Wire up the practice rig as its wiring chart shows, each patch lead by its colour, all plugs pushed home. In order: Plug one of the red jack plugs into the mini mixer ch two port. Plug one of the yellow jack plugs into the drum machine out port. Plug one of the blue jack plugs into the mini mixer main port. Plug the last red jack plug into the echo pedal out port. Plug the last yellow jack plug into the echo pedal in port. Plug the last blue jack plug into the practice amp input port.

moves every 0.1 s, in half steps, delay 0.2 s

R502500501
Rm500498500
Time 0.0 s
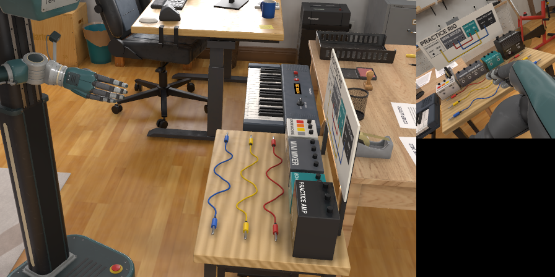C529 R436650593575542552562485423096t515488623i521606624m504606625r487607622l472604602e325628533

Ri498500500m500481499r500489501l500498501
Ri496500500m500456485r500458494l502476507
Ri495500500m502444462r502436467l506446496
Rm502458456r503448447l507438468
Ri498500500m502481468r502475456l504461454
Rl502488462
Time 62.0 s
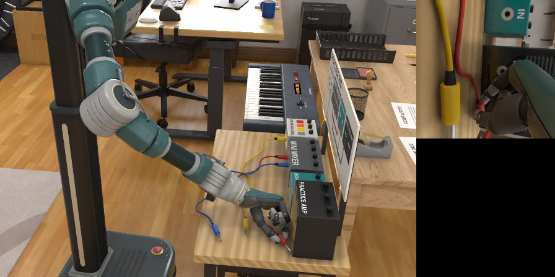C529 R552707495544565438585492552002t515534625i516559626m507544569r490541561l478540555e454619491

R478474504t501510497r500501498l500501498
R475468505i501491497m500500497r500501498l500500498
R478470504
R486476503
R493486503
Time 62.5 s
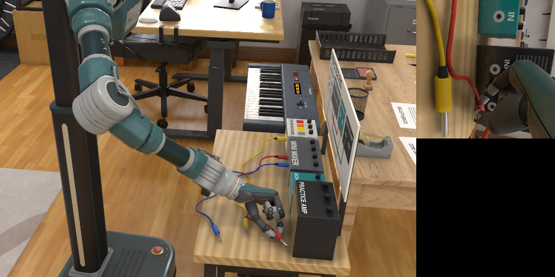C529 R547702496544565438585492552001t515535625i516559626m507544565r490542558l478541552e449615488

hold
hold
R493496507500490500500e498490496
R485494514500480500500
R478488529500470500500
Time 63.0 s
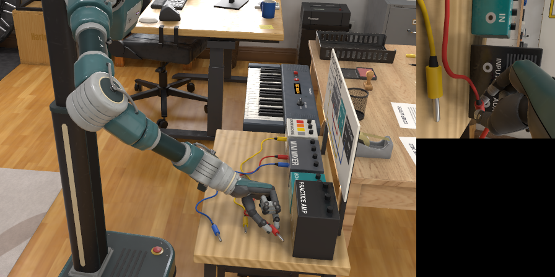C529 R546700496544565438585492552001t515535625i516559626m507544564r490542558l478541552e448613487

R471488546502464501500
R471484567502460501500
R470488583499458502500t502512497i501489497m500501499r499501499l500501499
R477490594499458502500t502510497i501491497
R484496598502458501500t502512497i501489497m500501499
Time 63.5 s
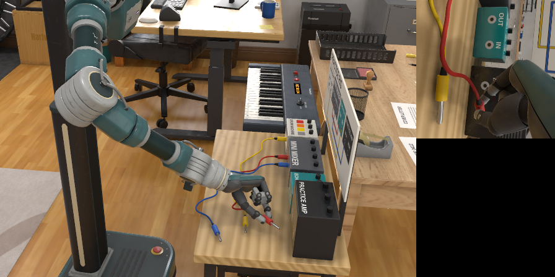C529 R540697508559566454566492574001t515535625i516559626m507544564r490542557l478541552e442609484

R494498598502458501500t502513496i502487496r500500499e510514507
R502500596500458500500t502515495i502486495e518518510
R510502582500462500500t503517494i503484494e532512510
R513506567499466502500t503518493i503483493e549500509
R519506554499468502500t503519493i503482493
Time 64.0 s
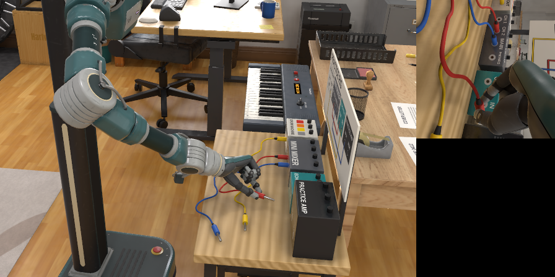C529 R539697534572566481532492594001t515535625i516558626m507545563r490543556l478542551e445612486

R524508543500466500500t502514495i502487495m500500499
R524508529502470501500t502512496i502489496
R517506514501478503500
R509504508t502513496i502488496
R502500504500496500500t501511497i501491497
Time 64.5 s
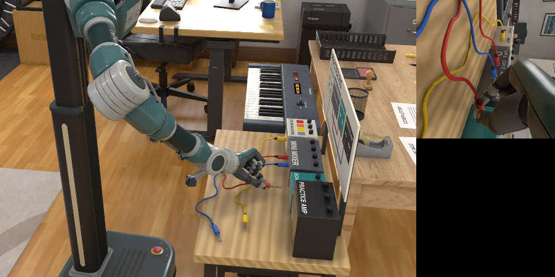C529 R545699543574567498509493599001t515535625i516558626m507545562r490543556l478542551e465605489

Rt501510497m500500501
hold
hold
hold
R505500503499498502500
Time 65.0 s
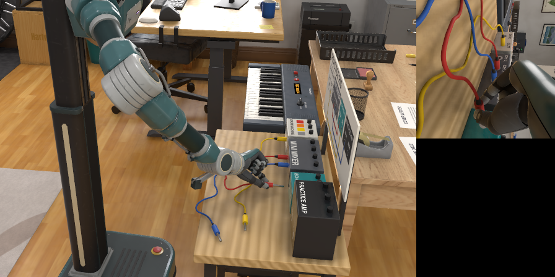C529 R546700543574567501505493600002t515535625i516559626m507545563r490543556l478542551e466605490

R512502503499494502500
R518500502
R515498503
R513498502
R513498502
R514498500
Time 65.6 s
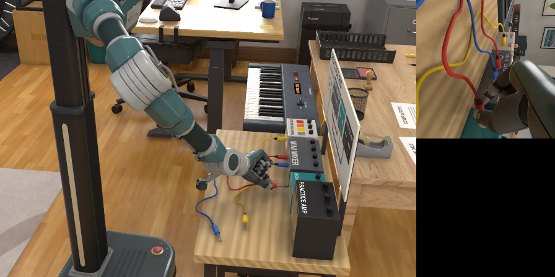C529 R549700544574568503503493600002t515535625i516559626m507545563r490543556l478542551e471603492

R516500498
R514500500
R512498501
R514496500t501511497
R517498500t501512496i502489496
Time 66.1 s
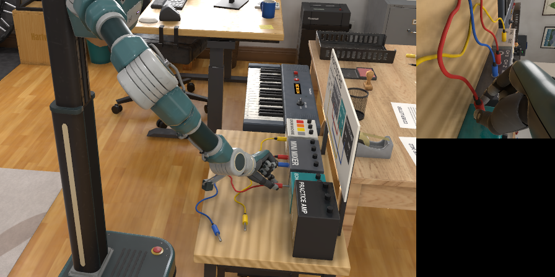C529 R552700543573568503503493600002t516535625i516558626m507545563r490543556l478542551e474603493

Rt500514496i502487496
Rt499515495i502486495
R506500502t499516494i502484494
Rt499518493i503483493
Rt499513495i502487495
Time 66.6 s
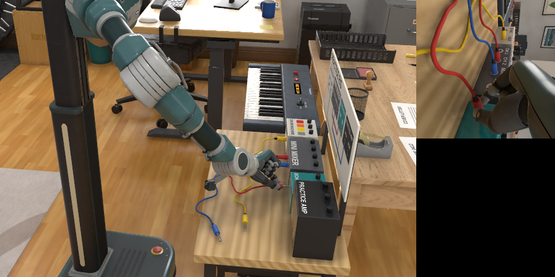C529 R554700543573568503503493600000t517537624i516557625m507545563r490543556l478542551e475603494

Rt500504499i501496499
Rt500499500i500501500
R503502502t500499500i500502500
R501502503t500498500i500502500
R482504505500502500500t500498500i500502500
R464504507t500496500i499505500m500499502r500499501l500499501
R457504507500504500500t499496500i499504500m500500502r500500503l500500503
R462500506499504497500m500498505r500499504l500499504
